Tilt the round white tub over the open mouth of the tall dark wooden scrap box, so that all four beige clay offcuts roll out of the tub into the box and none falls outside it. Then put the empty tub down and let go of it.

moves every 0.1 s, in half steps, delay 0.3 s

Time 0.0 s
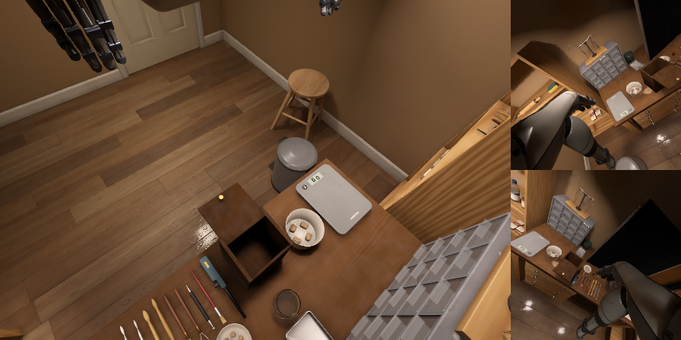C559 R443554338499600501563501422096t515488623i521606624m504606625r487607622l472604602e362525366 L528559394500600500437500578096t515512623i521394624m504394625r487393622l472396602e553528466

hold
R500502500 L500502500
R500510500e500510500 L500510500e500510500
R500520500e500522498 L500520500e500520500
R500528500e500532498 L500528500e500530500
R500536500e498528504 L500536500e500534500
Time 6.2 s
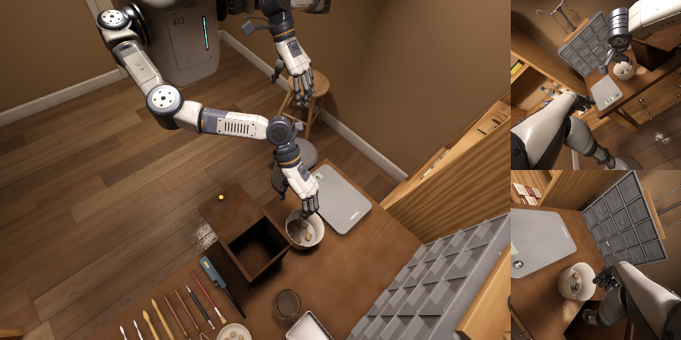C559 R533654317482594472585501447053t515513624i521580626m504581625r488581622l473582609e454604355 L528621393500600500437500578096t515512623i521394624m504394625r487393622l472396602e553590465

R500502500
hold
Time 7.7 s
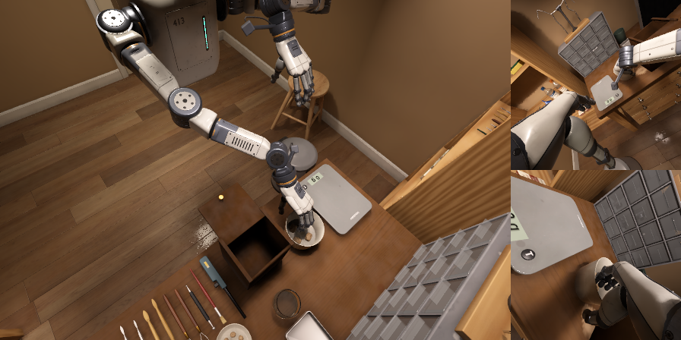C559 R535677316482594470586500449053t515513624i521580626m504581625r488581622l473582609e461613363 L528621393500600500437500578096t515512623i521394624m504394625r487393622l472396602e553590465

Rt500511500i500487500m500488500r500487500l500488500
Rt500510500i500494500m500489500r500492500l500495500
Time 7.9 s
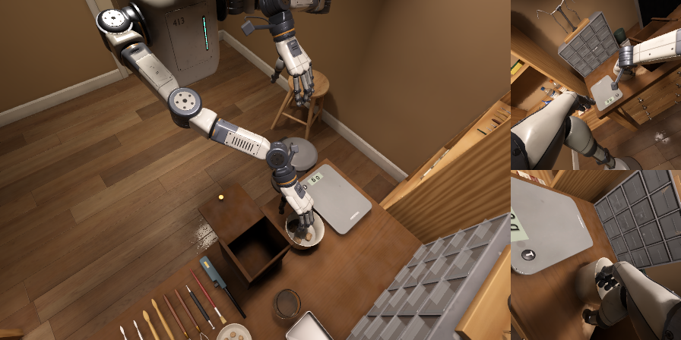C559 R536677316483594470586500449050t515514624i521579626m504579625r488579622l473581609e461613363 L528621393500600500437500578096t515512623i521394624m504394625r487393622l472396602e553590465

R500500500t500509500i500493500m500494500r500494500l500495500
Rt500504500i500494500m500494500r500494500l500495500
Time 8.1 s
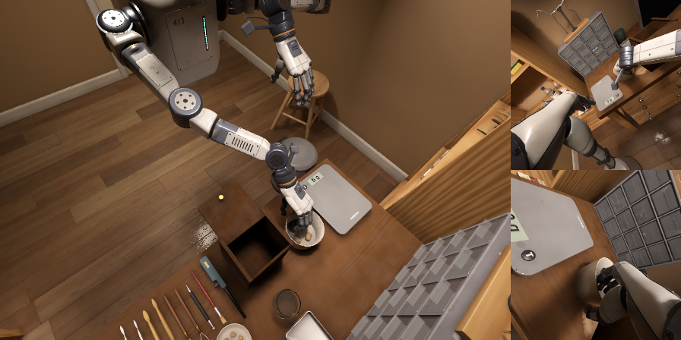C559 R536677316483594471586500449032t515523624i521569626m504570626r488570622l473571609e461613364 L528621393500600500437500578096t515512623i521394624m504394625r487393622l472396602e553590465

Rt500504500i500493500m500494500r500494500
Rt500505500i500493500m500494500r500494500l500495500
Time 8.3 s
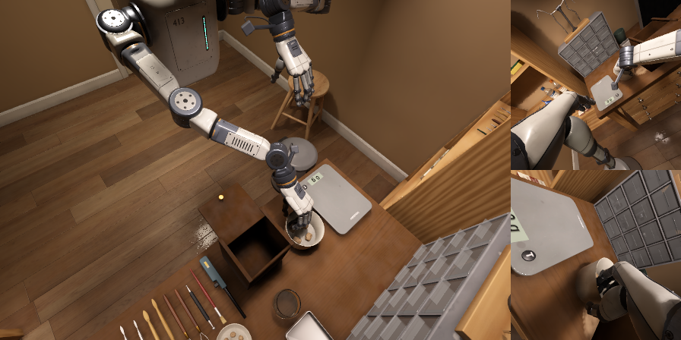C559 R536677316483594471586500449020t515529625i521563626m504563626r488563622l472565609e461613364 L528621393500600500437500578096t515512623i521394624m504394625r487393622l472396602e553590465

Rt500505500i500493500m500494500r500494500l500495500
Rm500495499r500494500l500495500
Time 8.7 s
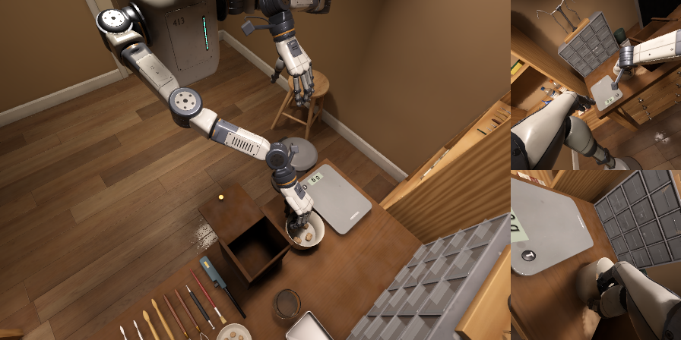C559 R536677316483594471586500449006t515535625i521556626m504556626r488556622l472560609e461613364 L528621393500600500437500578096t515512623i521394624m504394625r487393622l472396602e553590465

Rt506541475i498478487m501492494r501494497l501496499
R500496502t505538478i500476487r501494497l502497499
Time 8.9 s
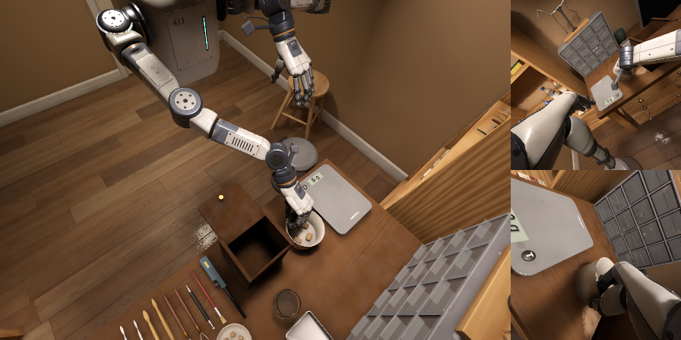C559 R536677316483594471586499449003t515535625i521554627m504552626r487553622l472556609e461613364 L528621394500600500437500578096t515512623i521394624m504394625r487393622l472396602e553590465

R502478502502502500500i502473486m501491495
R502452502502506500500t501535480i499472486l499500500
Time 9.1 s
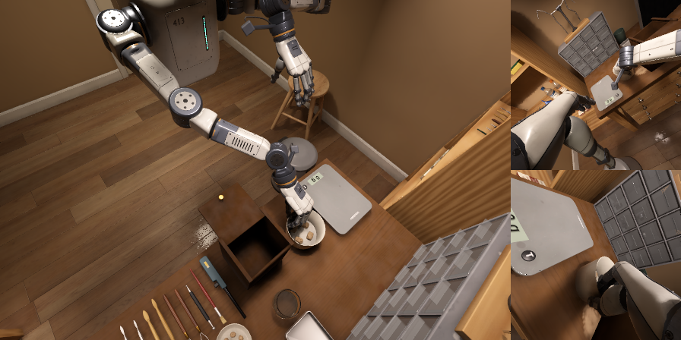C559 R536677316483594471586499449000t516539624i519554626m504550624r487550622l471552610e461613364 L528621393500600500437500578096t515512623i521394624m504394625r487393622l472396602e553590465

R504428504502510500500l499500500
R502410502502514500500t499536479
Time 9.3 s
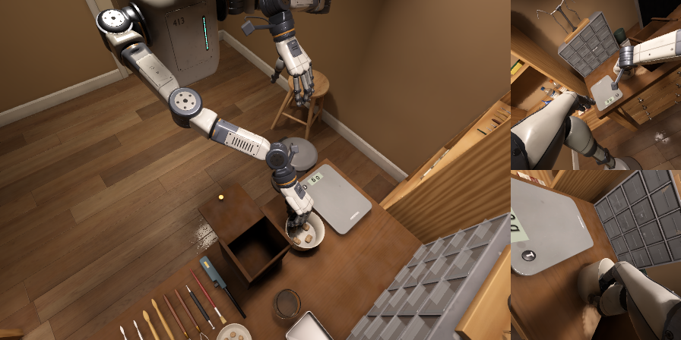C559 R536677316483594471586500449000t519542623i520555626m505550623r488549621l473550609e461613364 L528621394500600500437500578096t515512623i521394624m504394625r487393622l472396602e553590465

R502396502506520498500
R500390500508524496500
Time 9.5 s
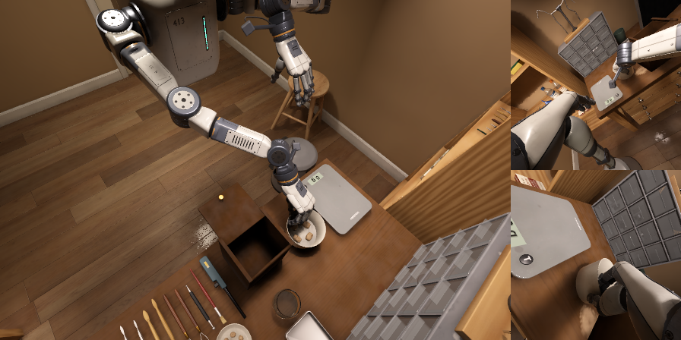C559 R536672317483594472585500447000t520541623i521554626m505550623r487548621l473550609e460611362 L528621393500600500437500578096t515512623i521394624m504394625r487393622l472396602e553590465

R500388500512524494500t499535479l501499500
R498392498516526490500
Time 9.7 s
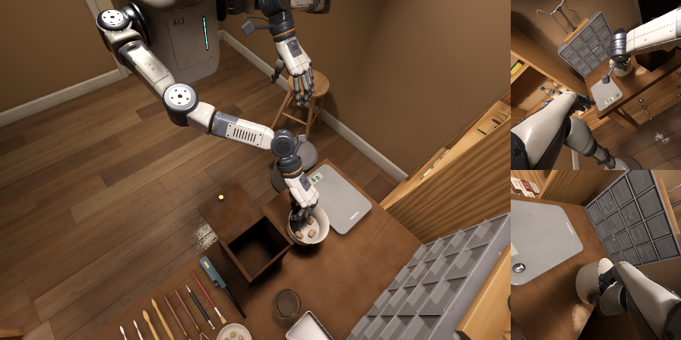C559 R536663317481595473582500443000t519541623i521554626m505550623r487549621l472550609e460606360 L528621393500600500437500578096t515512623i521394624m504394625r487393622l472396602e553590465

R496400496518526486500
R496412494518526484500t498535479m500492496l501499499
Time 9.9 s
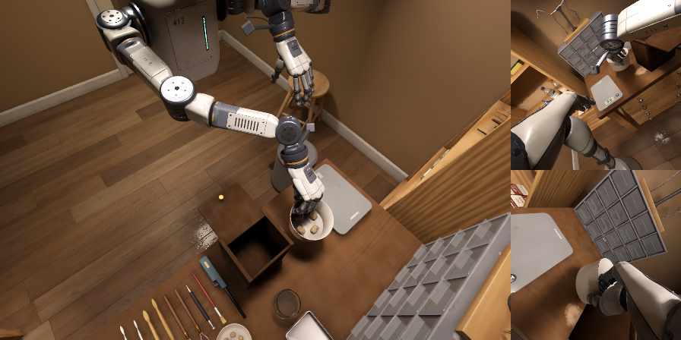C559 R536651317481596478577500436000t519541623i521554626m505550623r487549621l472550609e460600360 L528621393500600500437500578096t515512623i521394624m504394625r487393622l472396602e553590465

R496430494518522484500
R496448496514516484500t497535480
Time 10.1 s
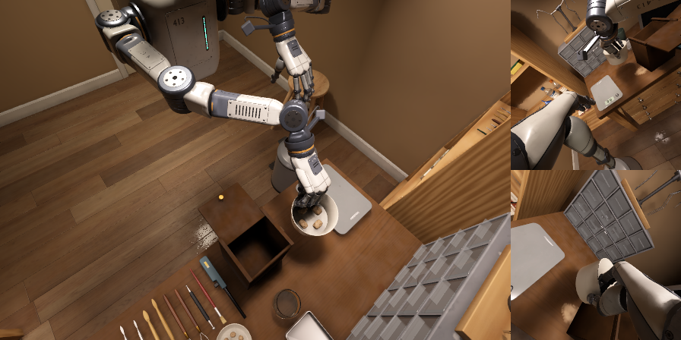C559 R536639317483597485570502429000t519541623i521554626m505550623r487549621l473550609e462594360 L528621393500600500437500578096t515512623i521394624m504394625r487393622l472396602e553590465

R496472498508508490500
hold
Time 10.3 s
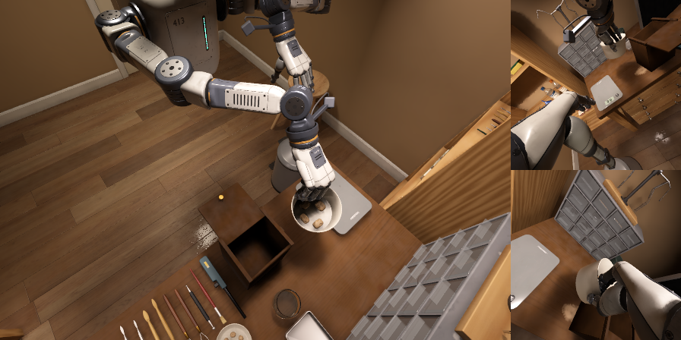C559 R536632317486599491565502424000t519541623i521554626m505550623r487549621l473549609e462589361 L528621394500600500437500578096t515512623i521394624m504394625r487393622l472396602e553590465

hold
Rt496535479
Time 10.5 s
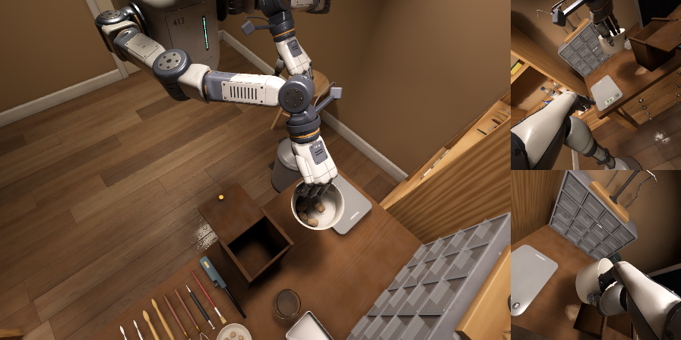C559 R536624317494600500558503418000t519541623i521554626m506550624r487549621l473549608e461586360 L528621394500600500437500578096t515512623i521394624m504394625r487393622l472396602e553590465

R500498500500502500500
R496488496506506492500
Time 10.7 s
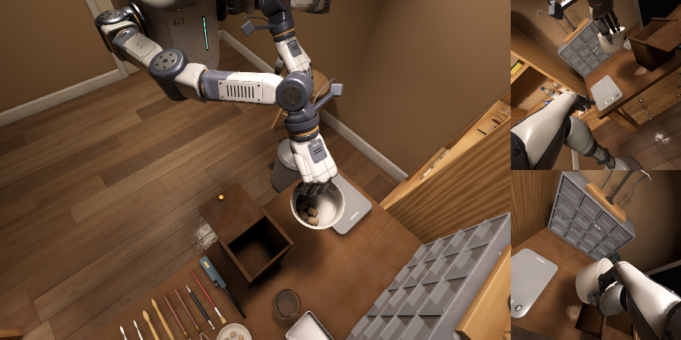C559 R536623317495600501557504418000t519541623i521554626m506550624r487549621l473549608e461585360 L528621393500600500437500578096t515512623i521394624m504394625r487393622l472396602e553590466

R490476494512510484500t495535480l501500500
R482470488518510478500
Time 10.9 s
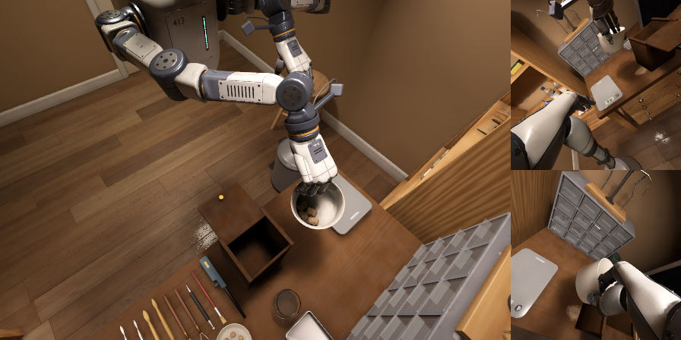C559 R536623317495600501557504418000t519541623i521554626m506550624r487549621l473549608e461585360 L528621393500600500437500578096t515512623i521394624m504394625r487393622l472396602e553590465

R476470486520510474500
R474476484520510472500
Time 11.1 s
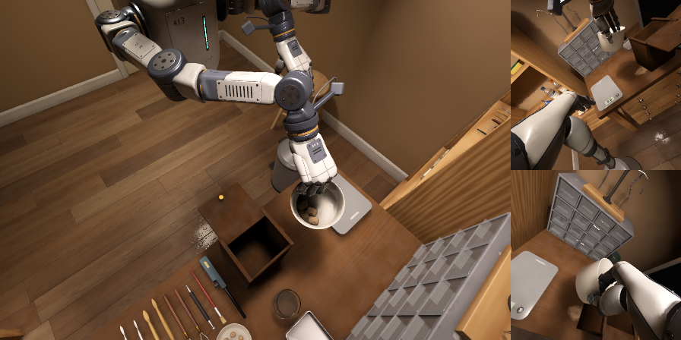C559 R535621316499600504555504416000t519541623i521554626m506550624r487549621l473549608e460585359 L528621394500600500437500578096t515512623i521394624m504394625r487393622l472396602e553590465

R472482484520510472500
R470488482520510472500
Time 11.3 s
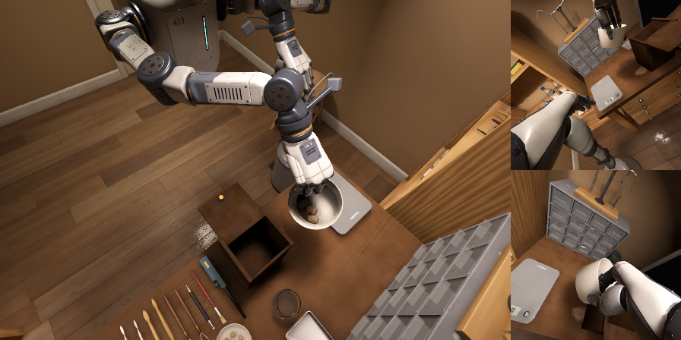C559 R534618315508599511552505415000t519541623i521554626m506550624r487549621l474549608e456585356 L528621393500600500437500578096t515512623i521394624m504394625r487393622l472396602e553590466

R470494482520508470500t494535480l501500500
R470500480520506470500
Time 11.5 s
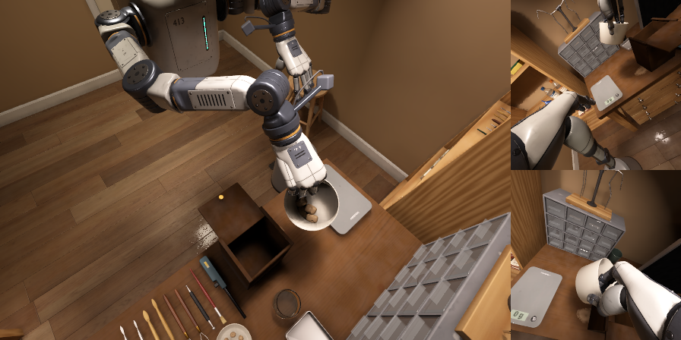C559 R531616314519597517549506413000t519541623i521554626m506550624r487549621l474549608e450587351 L528621393500600500437500578096t515512623i521394624m504394625r487393622l472396602e553590466

R472504480518504470500
R472506480518504470500
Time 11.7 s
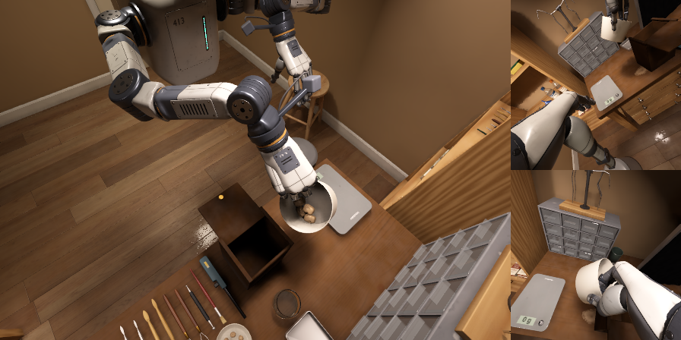C559 R528614312531592523546507412000t518541623i521554626m506550624r487549621l474549608e443589347 L528621393500600500437500578096t515512623i521394624m504394625r487393622l472396602e553590466

R470508480518504470500
R470508480518502470500
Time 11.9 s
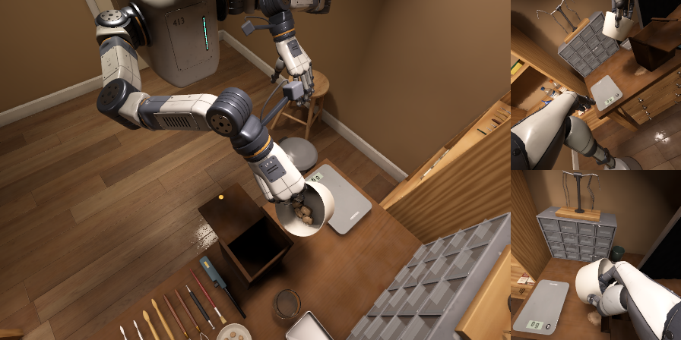C559 R526614311539588528545508411000t518541623i521554626m506550624r487549621l474549608e436593344 L528621393500600500437500578096t515512623i521394624m504394625r487393622l472396602e553590466

R472508482518502468500t493535480r501495498l500501500
R472508482518500468500
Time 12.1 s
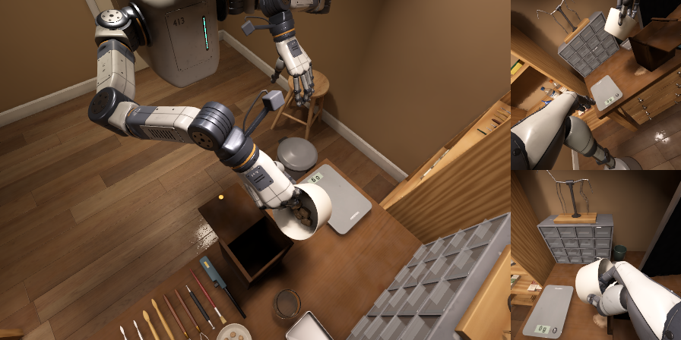C559 R524615309549581533545509411000t518541623i521554626m506550624r487549621l474549608e431597343 L528621393500600500437500578096t515512623i521394624m504394625r487393622l472396602e553590466

R472508482518500468500
R472508484518500468500t493535480r502494497l499501500
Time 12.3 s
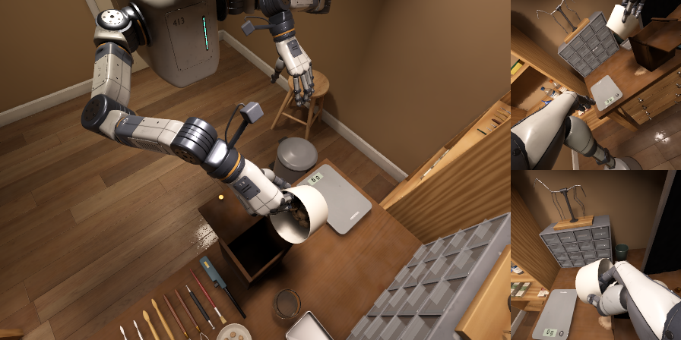C559 R520616307560570538545510411000t518540623i521554626m506550624r487549621l474549608e425602342 L528621393500600500437500578096t515512623i521394624m504394625r487393622l472396602e553590466

R472510486518500470500
R474508484518498470500
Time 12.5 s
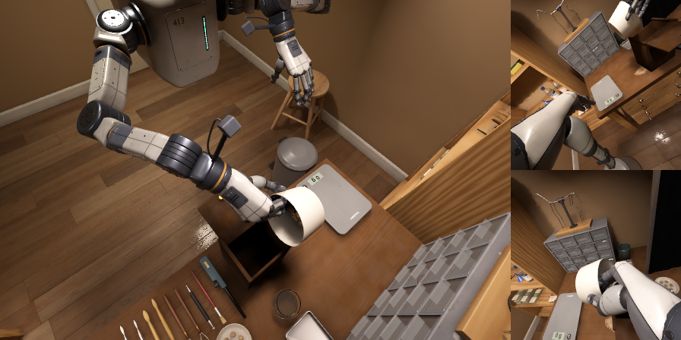C559 R518616305568559543546510412000t518540623i520554626m506550624r487549621l474550608e420606342 L528621393500600500437500578096t515512623i521394624m504394625r487393622l472396602e553590466

R474508484518498468500r501496498
R474508484518500468500
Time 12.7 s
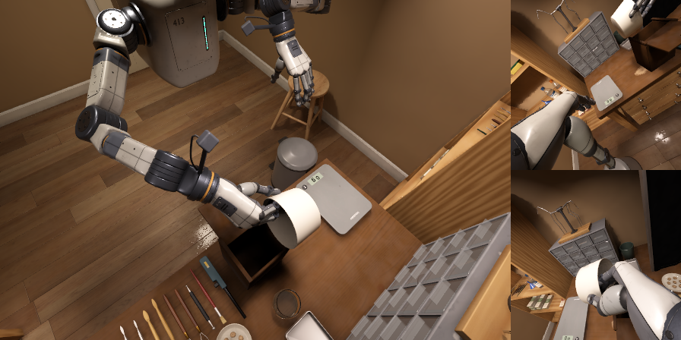C559 R515617304575548546547510412000t518540623i520554626m506550624r488549621l473550608e416610343 L528621393500600500437500578096t515512623i521394624m504394625r487393622l472396602e553590466

R476506486518500470500
R476506486518500470500
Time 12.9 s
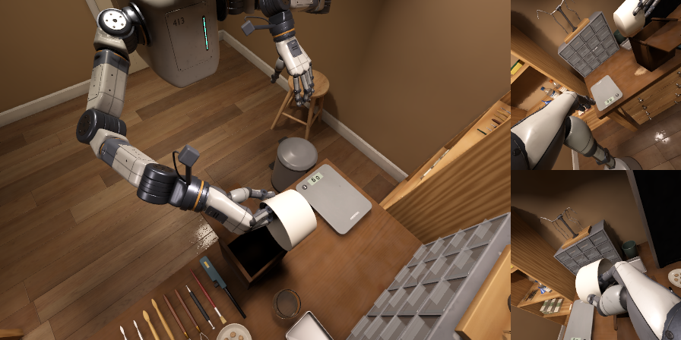C559 R512617302580535549549511413000t518540623i520554626m506550624r488549621l473551608e414614344 L528621393500600500437500578096t515512623i521394624m504394625r487393622l472396602e553590466

R478506486516500470500
R480506488514500474500
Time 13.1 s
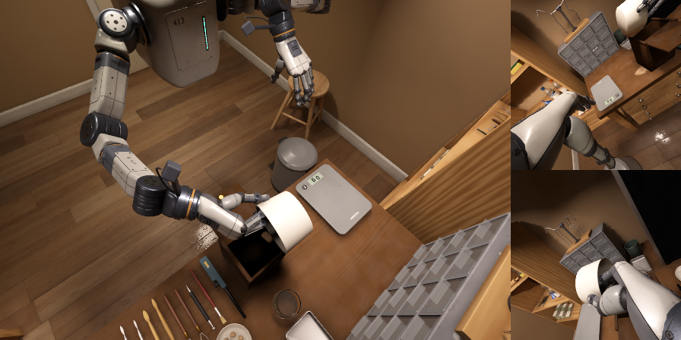C559 R509618300583522551550511414000t518540623i520554626m506550624r489549621l473551608e413619346 L528621393500600500437500578096t515512623i521394624m504394625r487393622l472396602e553590466

R484506490512500478500
R488504492512500482500
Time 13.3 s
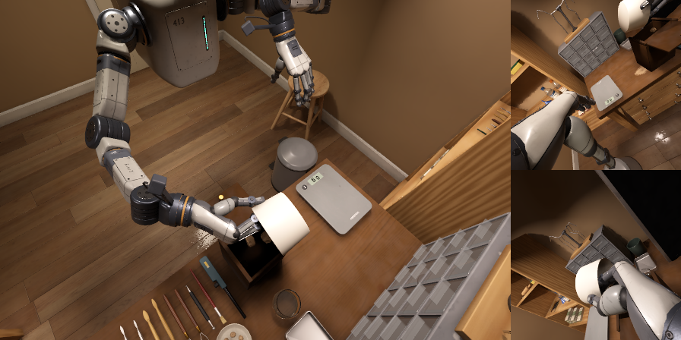C559 R507618299585510552551511415000t518540623i520554626m506550624r489549621l473551608e413622348 L528621394500600500437500578096t515512623i521394624m504394625r487393622l472396602e553590466

R490504494510500484500
R494502498
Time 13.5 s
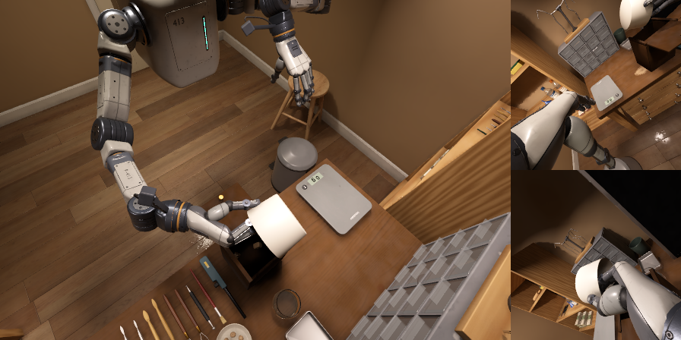C559 R505618298585499552552510415000t517540623i520554626m506550624r489549621l473551608e414625349 L528621393500600500437500578096t515512623i521394624m504394625r487393622l472396602e553590466

hold
hold
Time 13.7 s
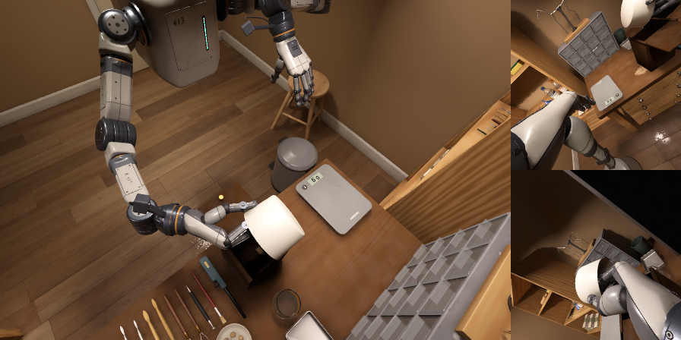C559 R504618297585491552552510415000t517540623i520554626m506550624r489549621l473551608e415627350 L528621393500600500437500578096t515512623i521394624m504394625r487393622l472396602e553590465

hold
R506498504494500510500
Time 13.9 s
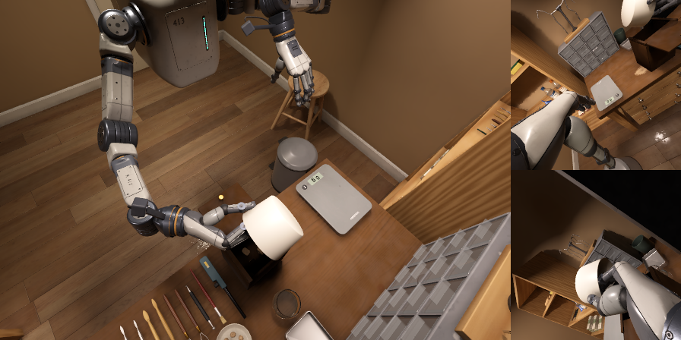C559 R503618297585488551553510415000t517540623i520554626m506550624r489549621l473551608e416628351 L528621393500600500437500578096t515512623i521394624m504394625r487393622l472396602e553590465

R514496508490498520500
R520492512486498526500
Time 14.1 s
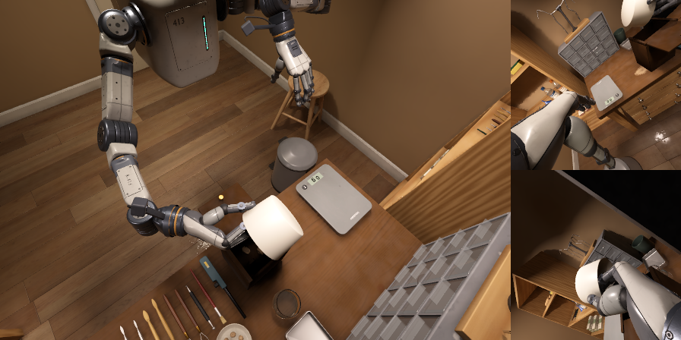C559 R503618297585488551552510415000t517540623i520554626m506550624r489549621l473551608e416628351 L528621393500600500437500578096t515512623i521394624m504394625r487393622l472396602e553590465

R524494514482500530500
R524492514480500532500
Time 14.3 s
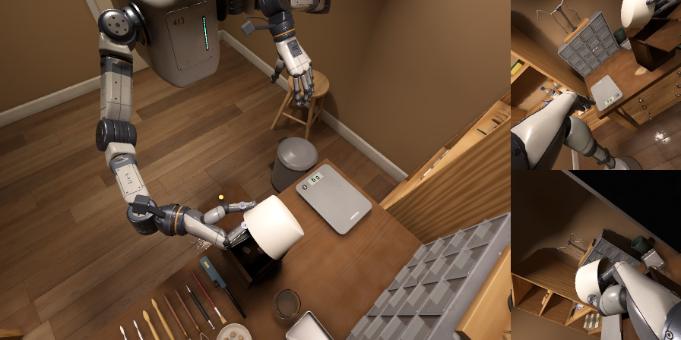C559 R504618298585494552552510415000t517540623i520554626m506550624r489549621l473551608e415627350 L528621393500600500437500578096t515512623i521394624m504394625r487393622l472396602e553590465

R524492514480500532500
R526492516482500532500
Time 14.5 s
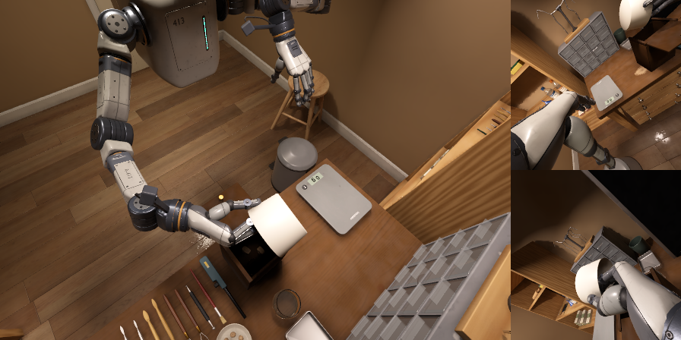C559 R506618299585506553552511415000t517540623i520554626m506550624r489549621l473551608e414625349 L528621393500600500437500578096t515512623i521394624m504394625r487393622l472396602e553590465

R528492518482500532500
R528492518480500534500
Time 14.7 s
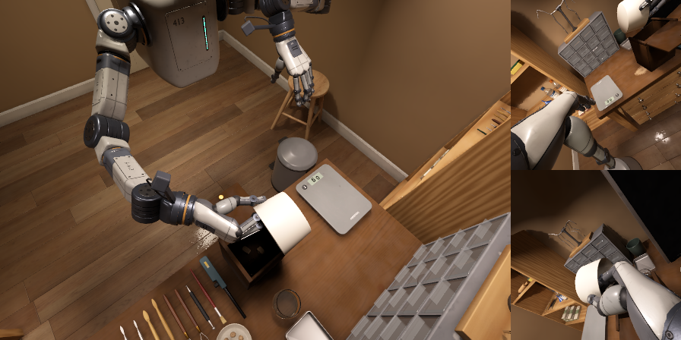C559 R509618300583520552551511414000t517540623i520554626m506550624r489549621l473551608e413621347 L528621393500600500437500578096t515512623i521394624m504394625r487393622l472396602e553590465

R528492516480500534500
R530490516482500532500
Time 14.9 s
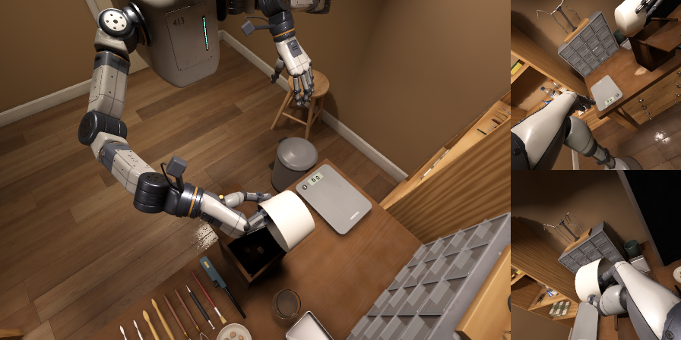C559 R511617301581530550550511414000t517540623i520554626m506550624r489549621l473551608e413617345 L528621393500600500437500578096t515512623i521394624m504394625r487393622l472396602e553590465

R530490518482500532500
R530490518480500534500
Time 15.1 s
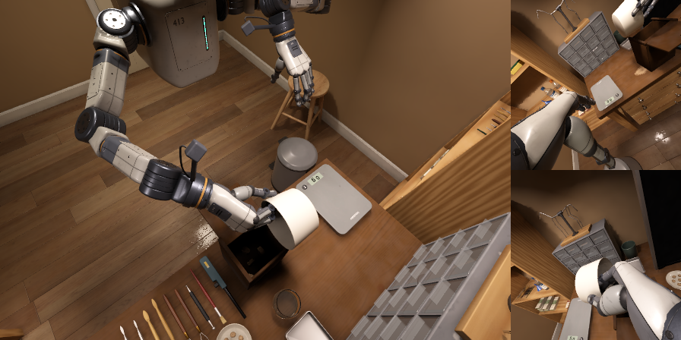C559 R514617303575547547548511413000t517540624i520554626m506550624r489550622l473551608e415612344 L528621393500600500437500578096t515512623i521394624m504394625r487393622l472396602e553590465

R528490520480500532500e546464500
R528492520480500532500
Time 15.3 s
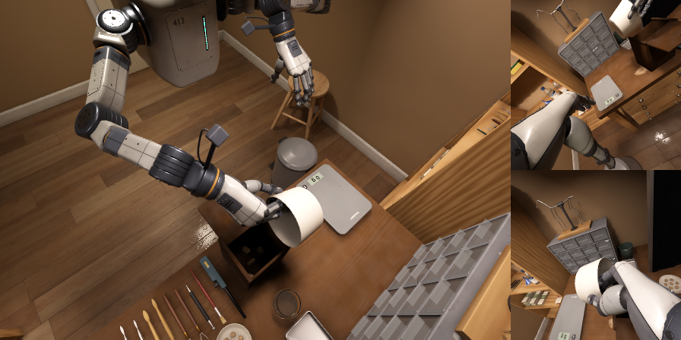C559 R517616305568558544547511412000t517540624i520554626m506550624r489550622l473551608e418608343 L528621393500600500437500578096t515512623i521394624m504394625r487393622l472396602e553590465

R532492522480498532500
R532492522480494532500
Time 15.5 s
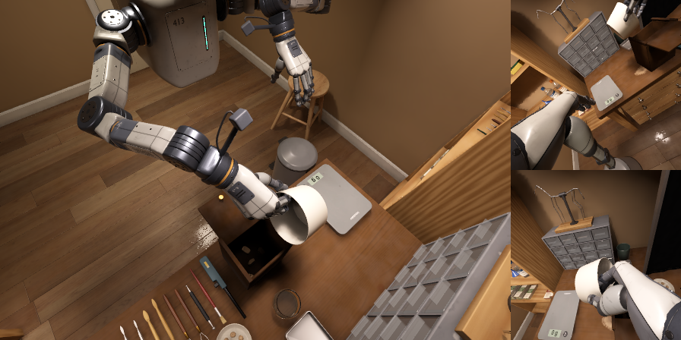C559 R520616306562567540546510412000t517540624i520554626m506550624r489550622l473551608e423603342 L528621393500600500437500578096t515512623i521394624m504394625r487393622l472396602e553590465

R530494522480494532500
R530498520480494532500
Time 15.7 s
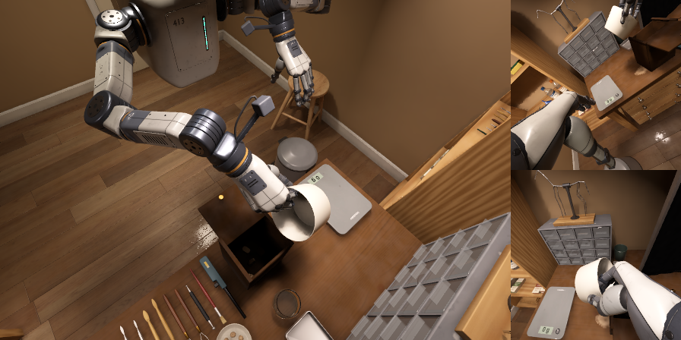C559 R523615309551579534545509411000t517540624i520554626m506550624r488550622l473551608e428599342 L528621393500600500437500578096t515512623i521394624m504394625r487393622l472396602e553590465

R532504518480494530500
R532512518480492530500
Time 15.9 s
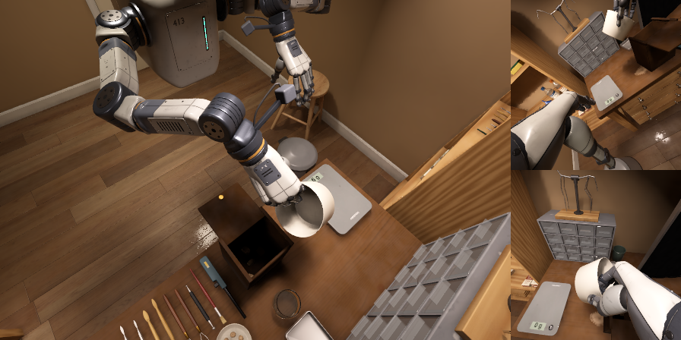C559 R525614310543585530546508411000t517540624i520554626m506550624r488550622l473551608e434595344 L528621394500600500437500578096t515512623i521394624m504394625r487393622l472396602e553590465

R530518520478490530500
R528524518478488530500
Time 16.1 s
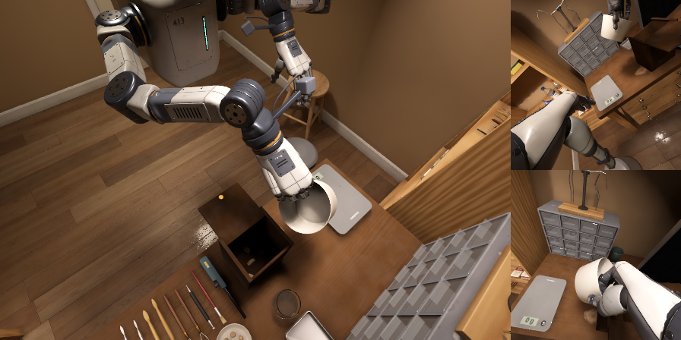C559 R529614312528593523547507412000t517540624i520553626m506550624r488550622l473551608e441590346 L528621393500600500437500578096t515512623i521394624m504394625r487393622l472396602e553590465

R526532514478488528500
R522542512478486526500
